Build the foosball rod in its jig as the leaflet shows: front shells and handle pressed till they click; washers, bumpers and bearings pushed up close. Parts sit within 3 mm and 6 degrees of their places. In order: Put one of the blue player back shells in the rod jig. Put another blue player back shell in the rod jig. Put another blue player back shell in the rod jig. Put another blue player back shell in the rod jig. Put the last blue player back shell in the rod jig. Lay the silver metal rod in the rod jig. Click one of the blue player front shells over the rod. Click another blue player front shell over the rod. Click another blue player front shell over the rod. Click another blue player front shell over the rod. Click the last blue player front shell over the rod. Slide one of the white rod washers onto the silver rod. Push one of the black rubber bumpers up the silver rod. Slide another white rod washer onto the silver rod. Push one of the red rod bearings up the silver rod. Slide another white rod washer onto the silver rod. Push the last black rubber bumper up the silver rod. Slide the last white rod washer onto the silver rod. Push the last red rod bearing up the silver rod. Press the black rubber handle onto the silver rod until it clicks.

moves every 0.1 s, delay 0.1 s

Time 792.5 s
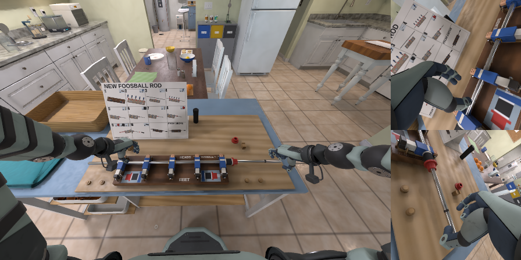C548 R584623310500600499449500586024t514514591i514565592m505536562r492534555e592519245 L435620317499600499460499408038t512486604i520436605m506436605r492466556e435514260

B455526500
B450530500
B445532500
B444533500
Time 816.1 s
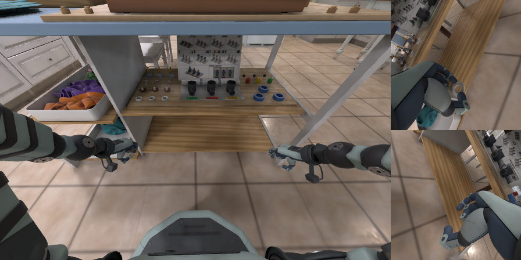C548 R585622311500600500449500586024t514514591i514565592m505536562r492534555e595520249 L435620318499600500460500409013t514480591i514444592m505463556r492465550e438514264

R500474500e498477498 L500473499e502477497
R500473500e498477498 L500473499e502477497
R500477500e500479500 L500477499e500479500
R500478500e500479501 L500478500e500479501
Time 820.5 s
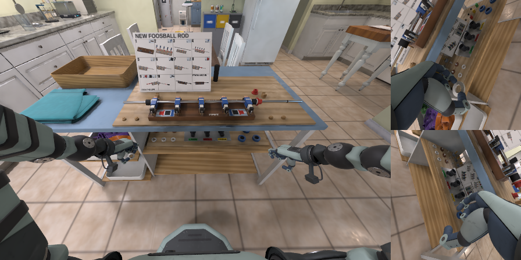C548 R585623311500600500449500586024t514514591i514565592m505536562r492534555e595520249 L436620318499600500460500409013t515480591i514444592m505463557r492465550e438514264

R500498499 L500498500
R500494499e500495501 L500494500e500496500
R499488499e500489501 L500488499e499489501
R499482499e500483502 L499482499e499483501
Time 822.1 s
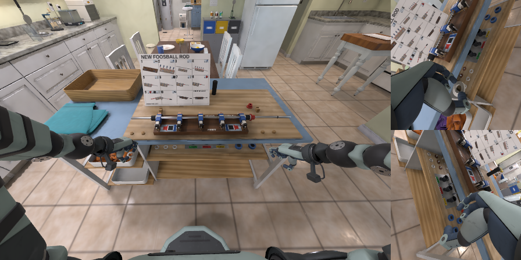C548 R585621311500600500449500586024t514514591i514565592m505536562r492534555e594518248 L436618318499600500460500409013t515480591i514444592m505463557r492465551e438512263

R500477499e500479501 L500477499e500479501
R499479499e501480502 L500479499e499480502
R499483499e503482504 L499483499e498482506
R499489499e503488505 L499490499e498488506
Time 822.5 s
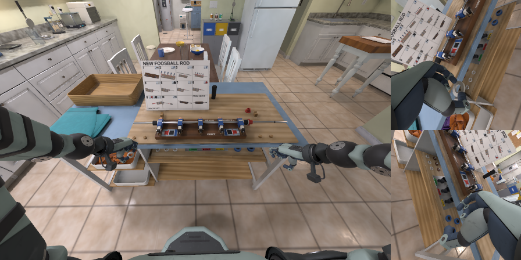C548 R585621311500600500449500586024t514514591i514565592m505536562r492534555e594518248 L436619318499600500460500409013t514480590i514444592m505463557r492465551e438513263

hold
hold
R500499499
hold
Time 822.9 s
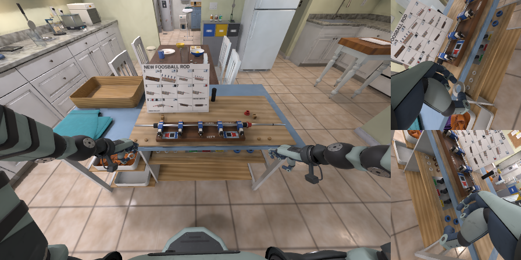C548 R585623311500600500449500586024t514514591i514565592m505536562r492534555e595520249 L436620318499600500459500409013t514480590i514444592m505463557r492465551e438514264

hold
B501500500
B507499500
B517497500
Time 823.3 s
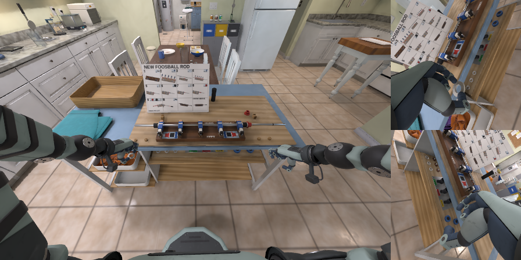C548 R585623311500600500449500586024t514514591i514565592m505536562r492534555e595520249 L436620318499600500460500409013t514480590i514444592m505463557r492465551e438514264

B527496499
B537494499
B545493499
B551492499
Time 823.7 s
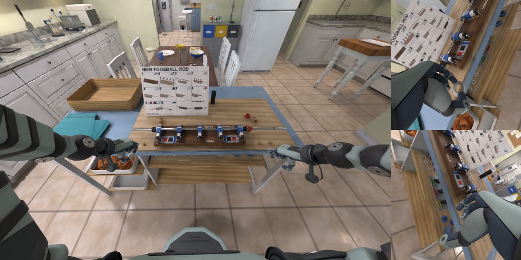C548 R585622312500600500449500586024t514514591i514565592m505536562r492534555e595520250 L436620319500600500460500409013t514480590i514444592m505463557r492465551e438514265

L500499500 B554492498
B556492498
B554492499
B553492499
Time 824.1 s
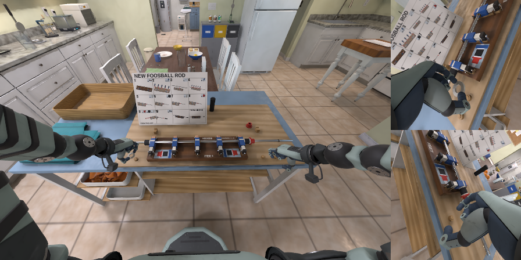C548 R585623311500600500449500586024t514514591i514565592m505536562r492534555e595520252 L436620318499600500460500409013t514480590i514444592m505463557r492465551e438514266

B548492499
B541493499
B532495499
B522497499
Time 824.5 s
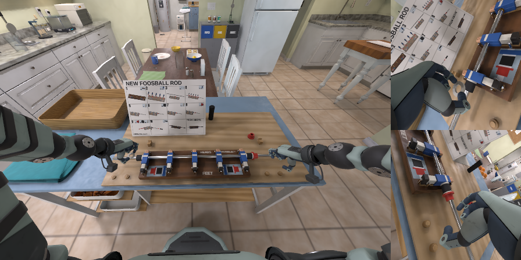C548 R585623310500600500449500586024t514514591i514565592m505536562r492534555e595519248 L436620317499600500460499409013t514480590i514444592m505463557r492465551e438514263

B511499500
hold
hold
hold
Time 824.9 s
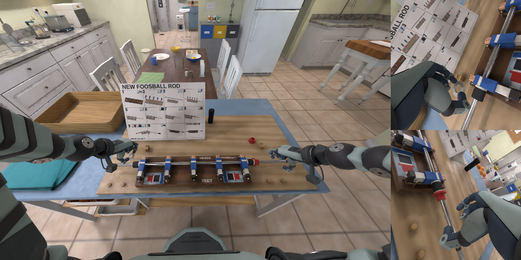C548 R585622310500600500449500586024t514514591i514565592m505536562r492534555e595519248 L436620317499600500460500409013t514480590i514444592m505463557r492465551e438514263

hold
hold
hold
hold
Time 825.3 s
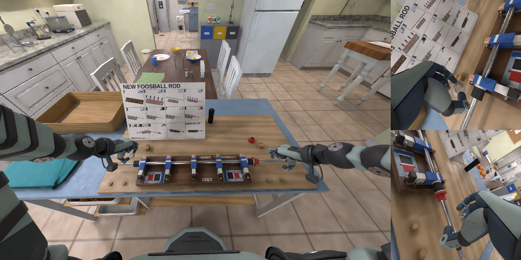C548 R585623311500600500449500586024t514514591i514565592m505536562r492534555e595520249 L436620318499600500460500409013t514480590i514444592m505463557r492465551e438514264

hold
hold
hold
L497498500497496499500
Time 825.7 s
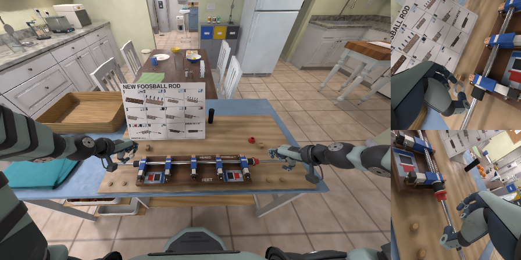C548 R585623311500600500449500586024t514514591i514565592m505536562r492534555e595520249 L436620318499600500460500409013t514480590i514444592m505463557r492465551e438514264

L493495500492492497500t499499500i501504498
L488492500486486495500
L483491500480480493500
L479493501475475491500
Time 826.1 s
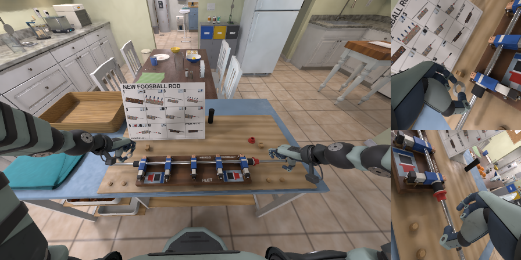C548 R585623311500600500449500586024t514514591i514565592m505536562r492534555e595520249 L432618318506599485474487404013t514480591i515444591m505463557r492465551e439514263

L477495502473472490500
L476497501471471490500
L476500500471471490500
L476504499472471490500
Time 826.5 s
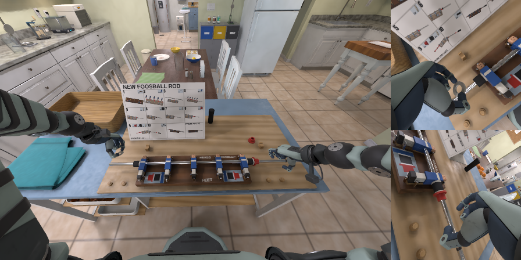C548 R585623311500600500449500586024t514514591i514565592m505536562r492534555e595520249 L424615318532583455507451413013t514480591i515444591m505463557r492465551e430519269

L476506499472471490500
L477509498472472490500
L476512497471472490500
L476514497471471490500
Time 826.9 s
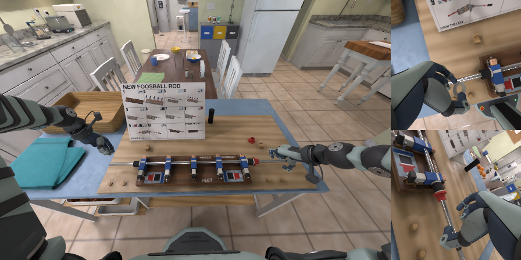C548 R585623311500600500449500586024t514514591i514565592m505536562r492534555e595520249 L416617318560559446526422443013t514480591i515444591m505463557r492465551e418527273

L477516497472471490500
L478519496472471490500t500498498m500500499r500500499
L479521495472472490500t500497498m500500498r500499498
L480523495473473490500t500496498i501505498
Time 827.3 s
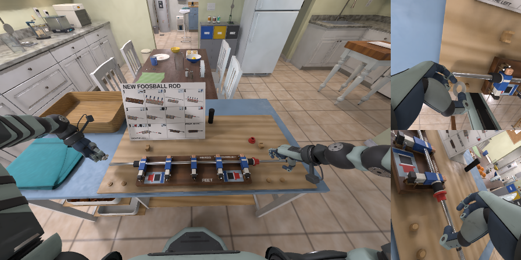C548 R585622311500600500449500586024t514514591i514565592m505536562r492534555e595520248 L406624317590523464525403499012t514479591i515445591m505463557r492465550e396551274

L481525495473473490500t501495499i501505499m500500498r500499498
L487523495477476492500t501495499i501505499m500499498r500499498
L494519496482482494500t500499501i499500502m500500507r500502507
L502511497489489496500t500499501i499497502
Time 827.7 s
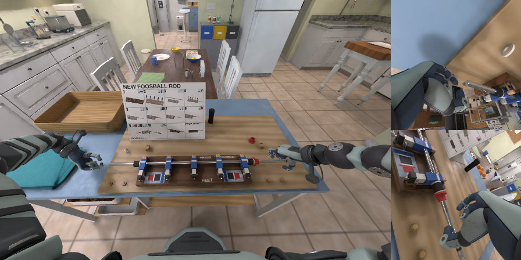C548 R585622311500600500449500586024t514514591i514565592m505536562r492534555e595520248 L400633316600504492507407537005t515475589i516451589m505463554r492464548e389567272

L505506498495495498500i499500501r500502506
L505501499499498500500t500500501i500499501m500500503r500500502
Lt500499500i500501500
Li500499500r500500501
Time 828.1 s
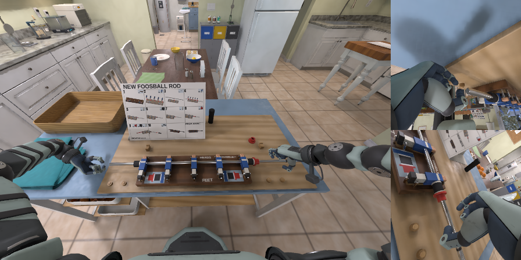C548 R585622311500600500449500586024t514514591i514565592m505536562r492534555e595520249 L400636316600500502499412547004t515474590i515450591m505463562r492466555e388571272

hold
Lt500499500
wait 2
L501499498
hold
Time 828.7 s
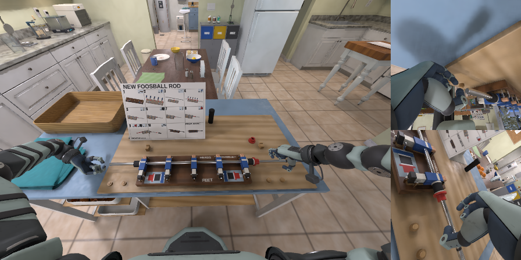C548 R585622311500600500449500586024t514514591i514565592m505536562r492534555e595520249 L400636316600500502499412547003t515472590i515449591m505464562r492466556e387571271

hold
hold
L501482499
L501468499
L501475498
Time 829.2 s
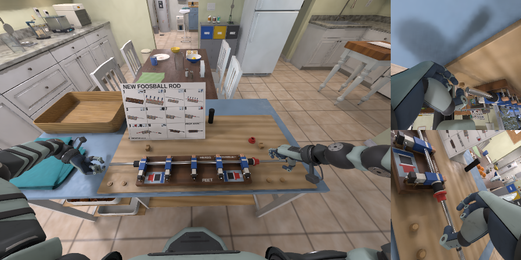C548 R585622311500600500449500586024t514514591i514565592m505536562r492534555e595520248 L401632316600500502499412547003t515472590i515449591m505464562r492466556e387566270

L501490498
hold
hold
hold
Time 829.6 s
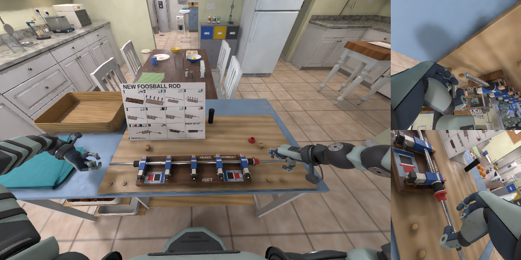C548 R585622311500600500449500586024t514514591i514565592m505536562r492534555e595520249 L400627316600500502499412547003t515472590i515449591m505464562r492466556e387564269

hold
Lt500501501i500499502
Lt500507507i498491509
Lt500518513i497477514
Lt501531513i498468511
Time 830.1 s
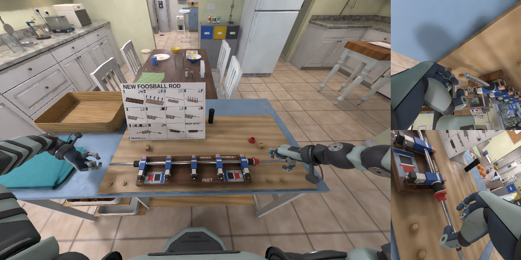C548 R585622311500600500449500586024t514514591i514565592m505536562r492534555e595520249 L400627316600500502499412547009t515476594i514444597m505464562r492466556e387564269

Lt499530507i500473504
Li501486499
Lt498510498i501494498
Li500497499
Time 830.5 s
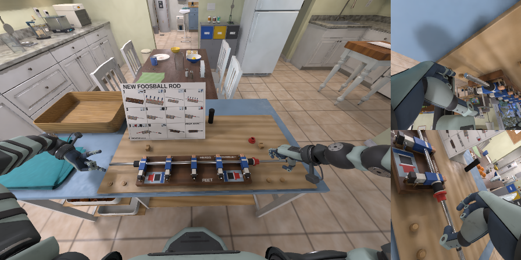C548 R585622311500600500449500586024t514514591i514565592m505536562r492534555e595520249 L400628316600500502499412547056t514507604i513413605m505464562r492466556e387564269

hold
hold
L501499500503502501500t499497501i499505501
L501499500508505501500t499493501i499509501
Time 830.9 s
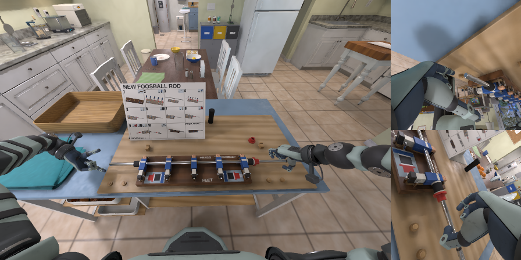C548 R585622311500600500449500586024t514514591i514565592m505536562r492534555e595520249 L400628316600500502499412547060t513510603i513411604m505464562r492466556e387564269

L501500502515510502500t500490501i500510501
L501501504521513504500t500489500i500509500
L502500507525516505500t500489500i500509500
L502500509527517505500t500490500i500511500
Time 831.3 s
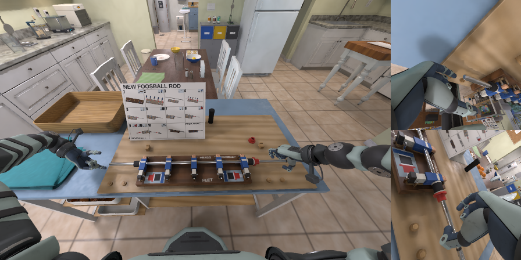C548 R585622311500600500449500586024t514514591i514565592m505536562r492534555e595520249 L401628317599506487509403524042t513499605i512424605m505464562r492466556e389561271

L502500512528518505500t500489500i500511500
L502500513528518505500t500496500i500505500
L502500515529518505500t500498500i500504500
L502500517529518505500t500498500i500502500
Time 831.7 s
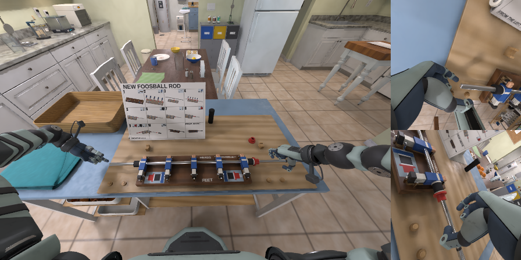C548 R585622311500600500449500586024t514514591i514565592m505536562r492534555e595520249 L401629322592523467516404479027t513489605i512434605m505464562r492466556e392557273

L501500519528517505500t500497500
L501499520528517506500t500496500
L502500521528517506500i500505500r500500499
L503499523528518505500t500499500i500501500r499500500
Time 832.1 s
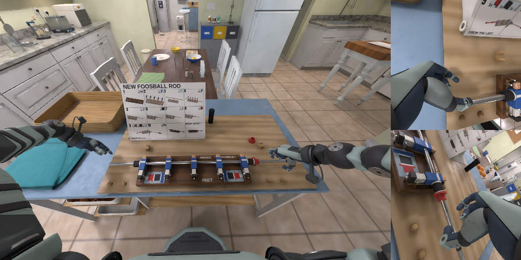C548 R585622311500600500449500586024t514514591i514565592m505536562r492534555e595520248 L401630331579546458512422438024t513486605i512436605m505464562r492466556e395555275

L502500525528518505500t500499500r499500500
L501500527529518505500i500498500r500500501
L502500528529518505500
L502501530528518505500r501500500
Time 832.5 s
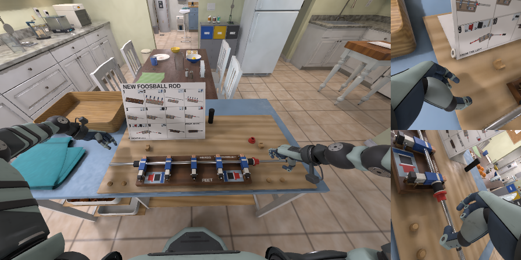C548 R585622311500600500449500586024t514514591i514565592m505536562r492534555e595520248 L401631342563568463496455411022t513485605i513437605m505464562r491466556e396559278

L503501532527517505500
L503503533525516504500
L505505531521513503500
L505507525515509502500
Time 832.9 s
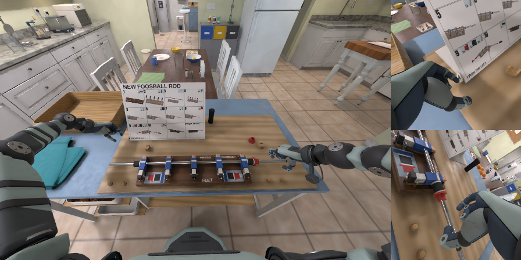C548 R585622311500600500449500586024t514514591i514565592m505536562r492534555e595520249 L402632355551582476477486404022t513485605i513436605m505464562r492466556e396569282

L506507517509505501500
L505506509
L503502503501500500500
L502500499
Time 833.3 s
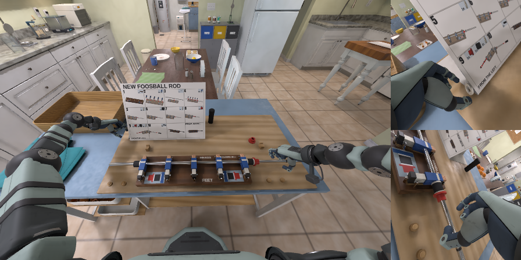C548 R585622310500600500449500586024t514514591i514565592m505536562r492534555e595519248 L403635364548586484468500405022t513485605i513436605m505464562r492466556e400582285

hold
hold
L502503498504498499500
L503507498508496497500
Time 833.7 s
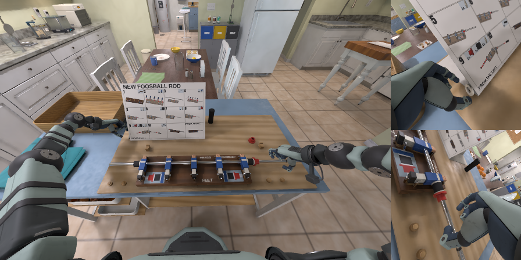C548 R585622311500600500449500586024t514514591i514565592m505536562r492534555e595520248 L404636364548586485468501405022t513485605i513436605m505464562r492466556e399581285

L504509497510494495500
L505510497510494494500
L507510497507496496500
L507509498
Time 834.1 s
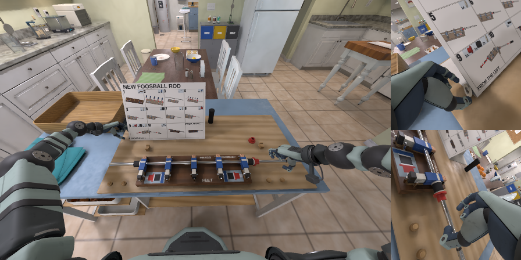C548 R585622311500600500449500586024t514514591i514565592m505536562r492534555e595520248 L405640364554584500476515404022t513485605i513436605m505464562r492466556e396580282

L508506499
L506504499
L503502499
hold
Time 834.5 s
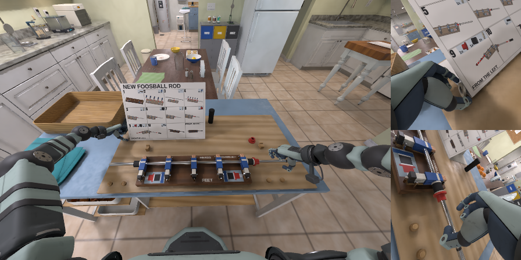C548 R585622311500600500449500586024t514514591i514565592m505536562r492534555e595520248 L408643364555584501477517404022t513485605i513436605m505464562r492466556e397580283

hold
hold
L501498499
L500497499t500498500i500502500
Lt500494500i500505500
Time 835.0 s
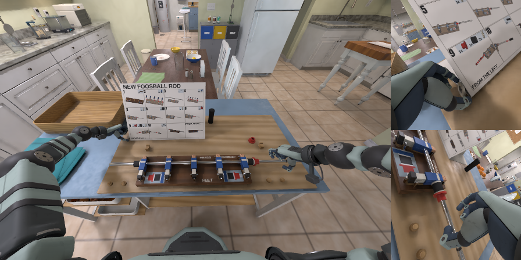C548 R585622311500600500449500586024t514514591i514565592m505536562r492534555e595520248 L408643364555584501477516404022t513485605i513436605m505464562r492466556e397580283

Lt500491500i500509500
Lt499489500i500511500
Lt500496499i501504499
Lt500493498i501507498m500500498r500500498
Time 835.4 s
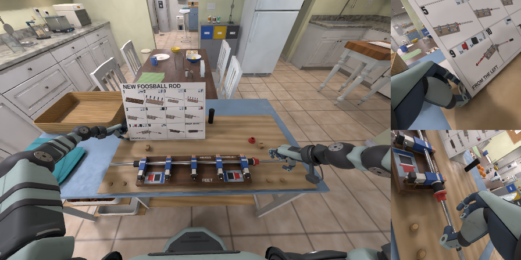C548 R585622311500600500449500586024t514514591i514565592m505536562r492534555e595520248 L408643364555584501477517404013t513479605i512442606m505464562r492466556e397580283

Lt501489496i502511496m500500497
Li501510497r500500497
Lt501488497i501511497m500500497
Lm500500497r500500498
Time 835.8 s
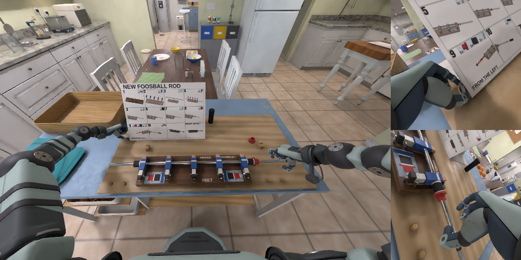C548 R585622311500600500449500586024t514514591i514565592m505536562r492534555e595520248 L408643364555584501477516404012t513478604i513443605m505464560r492466553e397580283

Lr500500498
Lm500500497r500500498
hold
Lm500500497r500500498
hold
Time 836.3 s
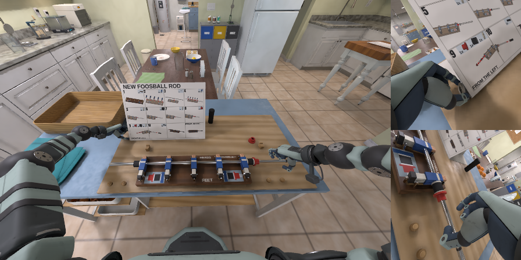C548 R585622311500600500449500586024t514514591i514565592m505536562r492534555e595520248 L408643364555584501477516404011t513478604i512444605m505463555r492466550e397580283

hold
L499499498m500499499r500499498
L497499498
L494499498
L491497497
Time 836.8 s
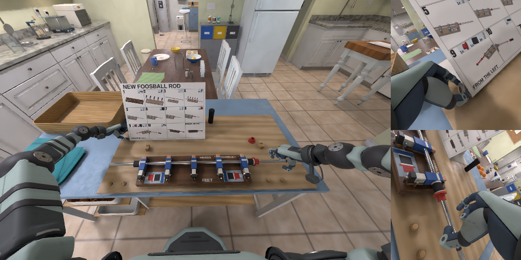C548 R585622311500600500449500586024t514514591i514565592m505536562r492534555e595520248 L407643364555584501477516404012t513478604i512443605m505463553r492465548e396581282

L491496492500499500500m500500499r499499499
L493495487
L494493480
L495492474500500499500
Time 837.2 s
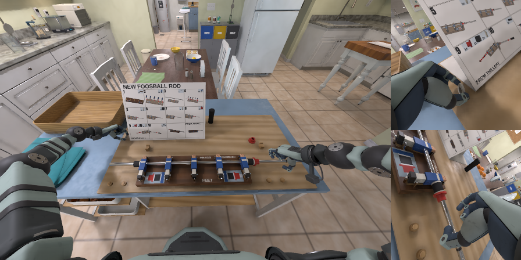C548 R585622311500600500449500586024t514514591i514565592m505536562r492534555e595519248 L403641360555584502478516404011t513477604i512444605m505463553r491465547e394576279

L495491469500497495500e489478486
L494492464500494491500e486482482
L493492461500492488500
L493492459501491485500
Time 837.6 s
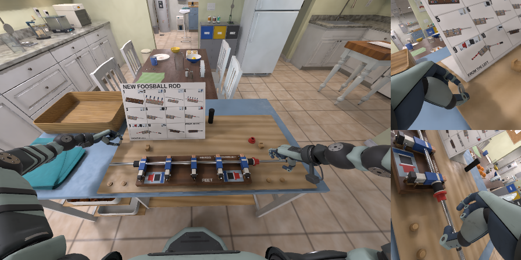C548 R585622311500600500449500586024t514514591i514565592m505536562r492534555e595520248 L400638347562579505485518403011t513477604i512444605m505463552r491464547e388567271

L493493458501491484500
L494494459500491485500
L497495462500493488500
L500496466500495492500
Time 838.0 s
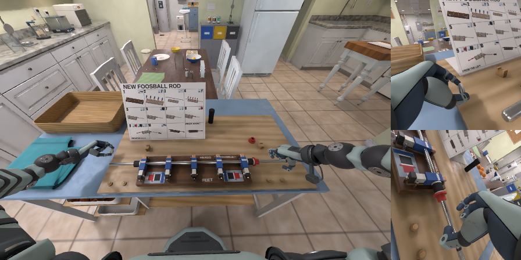C548 R585622311500600500449500586024t514514591i514565592m505536562r492534555e595520249 L398635331576563515503520402011t513477604i512444605m505463552r491464547e381565258

L502498469
L504499473500499499500
L504500480
L503500486
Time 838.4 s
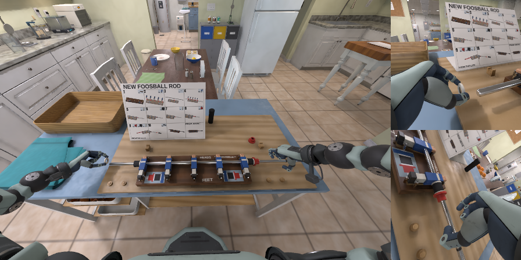C548 R585622311500600500449500586024t514514591i514565592m505536562r492534555e595520249 L399635320578560518507520402011t513477604i512444605m505463552r491464547e380562254

L501499493
L501499497
hold
hold
L504498499500501499500
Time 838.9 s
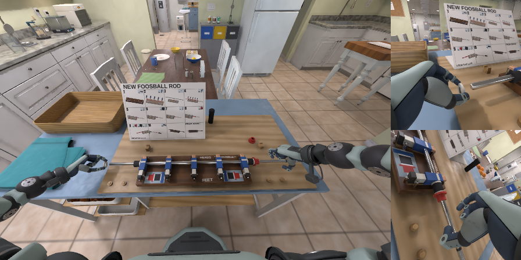C548 R585622311500600500449500586024t514514591i514565592m505536562r492534555e595520249 L399635316578560518507520402011t513477604i512444605m505463552r491464547e380561254

L507497499500502499500
L510497499
L511497498500501500500
L510498499
